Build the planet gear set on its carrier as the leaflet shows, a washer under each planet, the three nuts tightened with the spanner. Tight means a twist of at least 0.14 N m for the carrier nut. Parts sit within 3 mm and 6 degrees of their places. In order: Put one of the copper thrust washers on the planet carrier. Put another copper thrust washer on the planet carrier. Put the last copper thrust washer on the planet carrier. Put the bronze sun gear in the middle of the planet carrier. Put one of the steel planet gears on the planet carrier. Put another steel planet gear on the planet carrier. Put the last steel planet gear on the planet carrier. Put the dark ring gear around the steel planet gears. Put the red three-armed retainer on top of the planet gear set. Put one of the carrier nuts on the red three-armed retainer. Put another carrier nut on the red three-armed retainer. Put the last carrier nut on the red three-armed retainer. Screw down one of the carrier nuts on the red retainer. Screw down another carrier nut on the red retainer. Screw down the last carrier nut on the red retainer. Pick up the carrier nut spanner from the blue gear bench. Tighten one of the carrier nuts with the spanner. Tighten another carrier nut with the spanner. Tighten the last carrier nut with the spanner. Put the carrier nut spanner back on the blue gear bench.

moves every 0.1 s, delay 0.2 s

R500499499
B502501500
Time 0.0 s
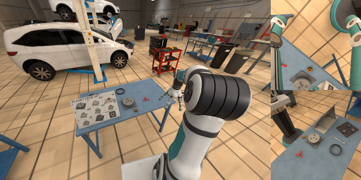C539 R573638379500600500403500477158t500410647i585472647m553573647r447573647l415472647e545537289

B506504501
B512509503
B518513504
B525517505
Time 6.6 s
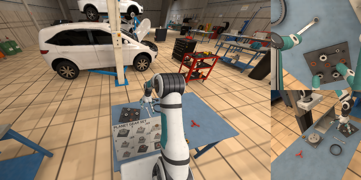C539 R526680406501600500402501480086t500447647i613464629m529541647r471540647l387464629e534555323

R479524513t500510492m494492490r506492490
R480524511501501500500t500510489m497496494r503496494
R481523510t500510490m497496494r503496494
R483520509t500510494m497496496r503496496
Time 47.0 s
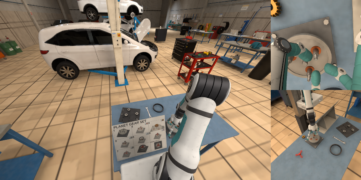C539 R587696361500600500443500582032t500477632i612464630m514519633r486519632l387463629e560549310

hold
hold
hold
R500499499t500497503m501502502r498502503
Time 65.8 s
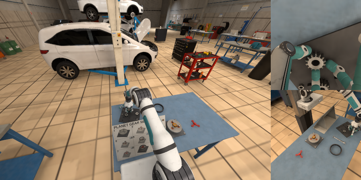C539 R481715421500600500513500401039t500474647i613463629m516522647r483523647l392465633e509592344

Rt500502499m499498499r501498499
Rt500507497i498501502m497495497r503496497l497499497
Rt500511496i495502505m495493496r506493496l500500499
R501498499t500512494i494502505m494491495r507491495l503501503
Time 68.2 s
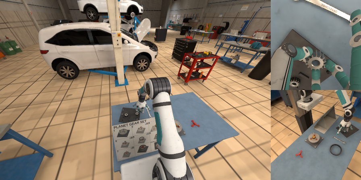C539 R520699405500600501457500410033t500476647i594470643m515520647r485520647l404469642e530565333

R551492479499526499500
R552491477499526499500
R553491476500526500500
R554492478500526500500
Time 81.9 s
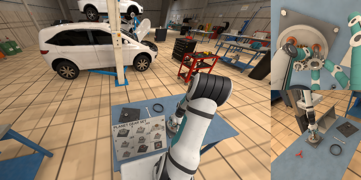C539 R587694361500600500408500539032t500478646i591470645m513519646r484521647l411471645e560548309

R500504497500496500500
R500509495500493500500
R500511496501495501500
R499511498
R499511499500500500500t499510496r509490494
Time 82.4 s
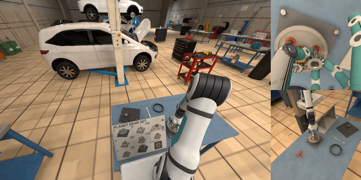C539 R587696360500600500406500534032t500478646i591470645m513519646r484521647l411471645e561549310

R500510499
R500509499
R500509499
hold
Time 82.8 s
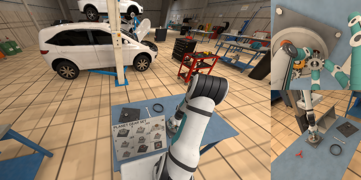C539 R587701360500600500406500533032t500477647i591470645m513519646r484521647l411471645e562551313

hold
R500499499t499510495m494497497
hold
Rt499507496m495498498r507493495
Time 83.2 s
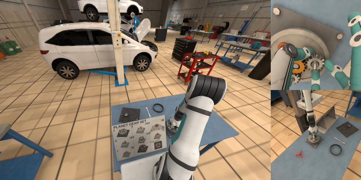C539 R587704360500600500406500533032t500478647i591470645m513519646r484521647l411471645e563553315

Rt500502499m498499500r502497499
Rt500499500m500500501r499500500
Rm500501500
Rt500499500m500501499r500501500
Rm501501499r500501500
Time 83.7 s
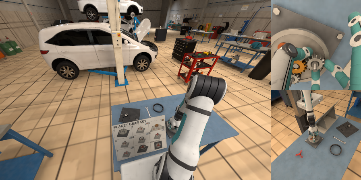C539 R587704360500600500406500533034t500476647i591470645m514520647r483522647l411471645e563553315

Rt500497500m502503500r499502500
Rt500496500m502503500r498503499
Ri503499499l497499499
Ri512496493m501501500r500500499l488496493
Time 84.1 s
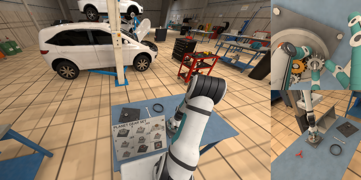C539 R587704360500600500406500533040t500473647i591470645m516522646r482524647l411471645e563553315

R500498499i512496492r502499500l485495491
R500488499i509497493r502498500l485495490
R500478500i512496491l489496492
R496477508i510497492l492498493
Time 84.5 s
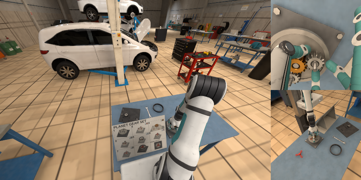C539 R587703360500600500406500533042t500471647i601467639m517523646r482524646l398467638e563553314

R490482519t500499499r500501500l495499495
R484492535i503499497r500501500
R478500547t500499500m501501500r499501500l498499498
R474503553i501500499
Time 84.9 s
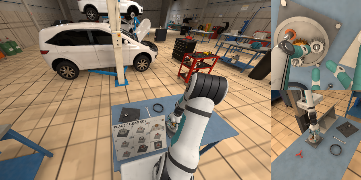C539 R583695369500600501406500533042t500471646i612464630m517523646r483524646l389464630e559550313

R471503553
R466502549
R462501543t500499500m501501500
R456500536
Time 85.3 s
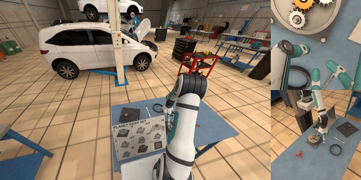C539 R572696389500600500406500533044t500470647i612464629m517524646r482524646l387463629e555556322

R451500529
R447499524
R446499522t500499500r499501500
R445499521
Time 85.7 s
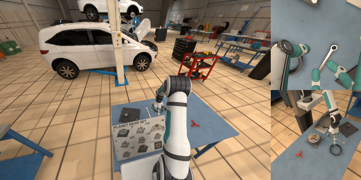C539 R552697405500600500406500533045t500469647i613464629m518525646r482524646l387463629e546562331

R444499519t500499500m501501500r499501500
R446500516
R449501512501501500500
R456502506500508501500
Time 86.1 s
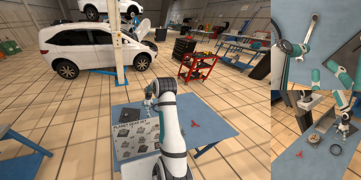C539 R528696414500600500406500533047t500468647i613464629m519526646r481525646l387463629e535567335

R463502501500517501500
R468503496500525501500
R469504492501529500500
R470504489501531500500
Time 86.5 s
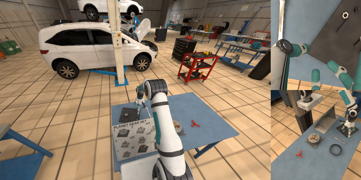C539 R509698416500600500413500549048t500468647i613464629m519526647r481526646l387463629e525571337

R471504488500532501500
R471504487500532501500
R471504487500532500500
R473504487500532500500
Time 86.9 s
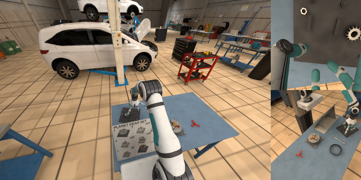C539 R496700412500600500445500584048t500468647i613464629m519526647r481526646l387463629e519572336

R475504488500532501500r500501500
R478504489500532501500
R481504490500530501500
R482506490500520501500
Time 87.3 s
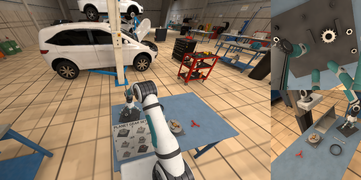C539 R482702406501600500498500600048t500468647i613464629m519526647r481526646l387463629e511573334

R483507491500510500500
R490508494500504500500
R497508497
R501505499
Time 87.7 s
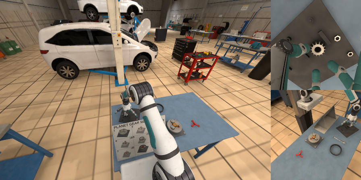C539 R475705403501600500518500598048t500468647i613464629m519526647r481526646l387463629e508574334

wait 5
R502499499
hold
hold
hold
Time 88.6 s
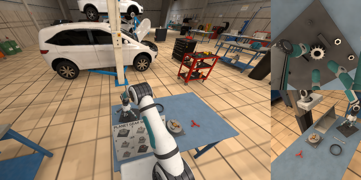C539 R475708403500600500518500598048t500468647i613464629m519526647r481526647l387463629e507575334

R500504500500506500500
R498510500500511500500
R498513500500508500500
R499512500
R501510498
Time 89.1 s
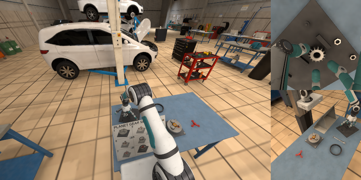C539 R475710403500600500526500597048t500468647i613464629m519526647r481526647l387463629e506577335

R502506498
R502503499
hold
R501499499
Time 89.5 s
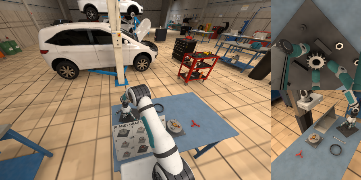C539 R474715403500600500528500596048t500468647i613464629m519526647r481526647l387463629e505580337

Rt500502500m499499500r501499500
Rt500505500m497496500r503496500
Rt500505500
Rt500505500m497496500r503496500
Rt500505500m497496500r503496500
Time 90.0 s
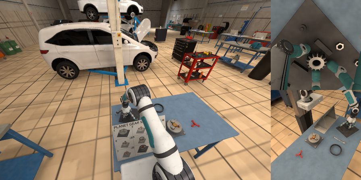C539 R474715403500600500528500596045t500470647i613464629m518525647r482525647l387463629e505580337

Rt500505500m499500500r503496500
R501498499t500501499m499499499r500499499
R501492499t500505497i498500502m497495497r502496497l501501502
R501487499t500509495i495502505m494492496r505493496l504501504
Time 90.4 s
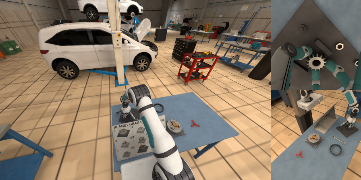C539 R474715403500600500528500596037t500475647i613464629m516522647r485522647l387463629e505580337

R501486499t500508496i494502505m496494497r504494497l506502505
R501489499t500507497i494502505r504495498l506502505
R501494500t500508496i494502505m496494497r504494497l506502505
Rt500509496i494502505m495493497r505493497l506502505
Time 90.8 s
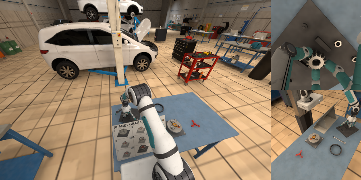C539 R474711403500600500528500596034t500476646i609465633m515521646r485521646l391464632e506578335

Rt500510495i494502504m495492496r506493496l506502504
Ri495502504l506502504
R502497499i496501503r505493496l506502504
R507490500i496501502l507502504
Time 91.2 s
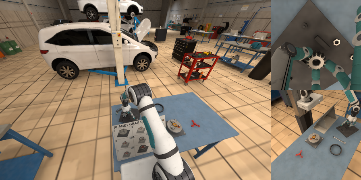C539 R474710403500600500528500596034t500476646i601467639m515521646r485521646l398467638e506577335

R516481501i500499500l506502504
R532475503500502500500i501500499l505502502
R546473504500504500500i499500500l503501502
R553472505500504500500i499501500l502501501
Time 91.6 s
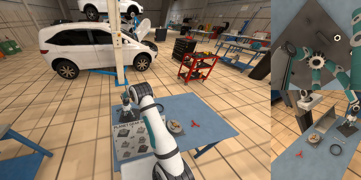C539 R478706403500600500528500596034t500476646i597468642m516521646r486521646l406469643e508574334

R554472505500504500500i497501502l503501501
R556476502499504500500i495502502r504492497l501500500
R558482499499504500500l501500500
R560488494500504500500
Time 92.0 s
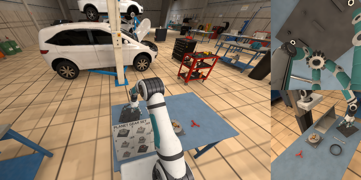C539 R499694405500600500534500594034t500476646i597469642m516521646r486521646l410471645e520565331

R561492488500504499500i497501501m494493496
R559497485500505499500
R557500483500504500500
R556500483500504500500
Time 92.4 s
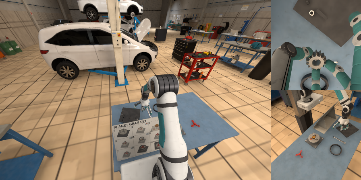C539 R528689402500600500540500592034t500476646i590471644m515521646r485521646l411471645e535557326

R557498483500504499500
R558498481500504499500
R558498479500504499500
R556499476500504499500
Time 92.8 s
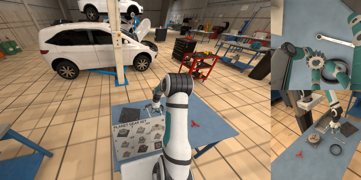C539 R549689396499600500545500589034t500476646i589471644m515521646r485520646l411471645e543555323

R554499474500504499500
R552500470500504500500
R551502465499504500500
R549503462499505499500
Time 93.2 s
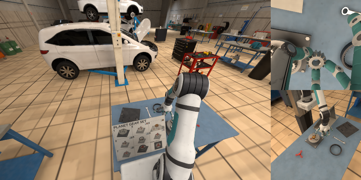C539 R577689385500600500551500586034t500476646i589471645m515521646r485520646l411471645e556552317

R545504462500505499500m496492497r506493496
R538505468500503499500
R528506476500502499500
R515507487
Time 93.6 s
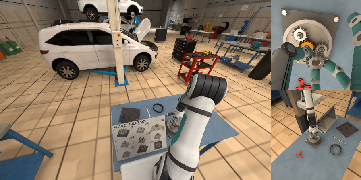C539 R595691371499600500556500583034t500476646i589471645m515521646r485521646l411471645e563551312

R505507495
R500504499
hold
hold
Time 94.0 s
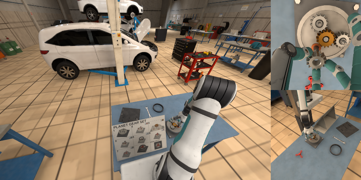C539 R603694364500600500558500582034t500476646i589471645m516521646r486521646l411471645e567552311

hold
hold
Rt500509496m494492496r504492496
R498499499
hold
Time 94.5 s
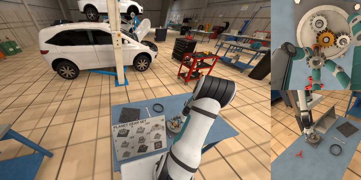C539 R603694364500600500558500582034t500476646i589471645m516521646r486521646l411471645e567552311

hold
hold
R500499499502506502500
R500501499504511503500
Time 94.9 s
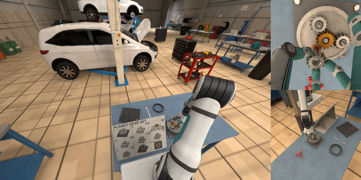C539 R603694364500600500558500582034t500476646i589471645m515521646r486520646l411471645e567552311

R501506499503508502500
R500510499
R500511499
R500509499501500500500
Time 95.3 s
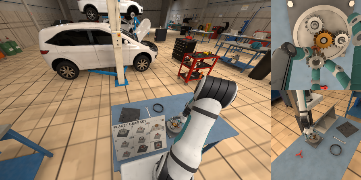C539 R603696365497600504566499575034t500476646i589471645m515521646r485520646l411471645e568553311

R500508499
R500508499
R500508499
R500507499
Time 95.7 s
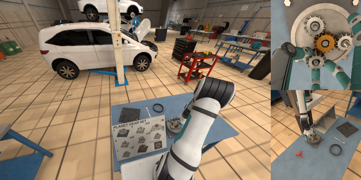C539 R603701365497600504566499575034t500476646i589471645m515521646r485520646l411471645e570555313

R499504499
hold
hold
R500500499t500505498m497496498r503496498
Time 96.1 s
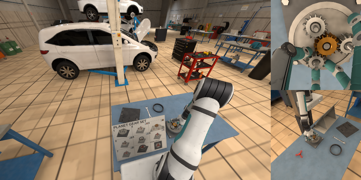C539 R603704365497600504566498575034t500476646i589471645m515521646r485520646l411471645e572557315

Rt500501500m500499500r500499500
Rt500499500m500501500r500501500
Rm500501500r499501500
Rt500499500m501501500
Rr499501500
Rt500496500i502499499m503503500r498503500l498500499
Rt500495500m502502500
Ri508498496m501502500l493498496
Ri514495492l486495492
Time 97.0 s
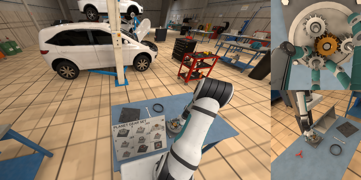C539 R603704365497600504566498575040t500473647i590471644m517523647r483522646l410471645e572557315

R499494499i515495490l484495490
R499483500i513496491l486495490
R498476502t500498500i509497493m502502500r498503500l491497493
R496477504500499499500i506498495l495498495
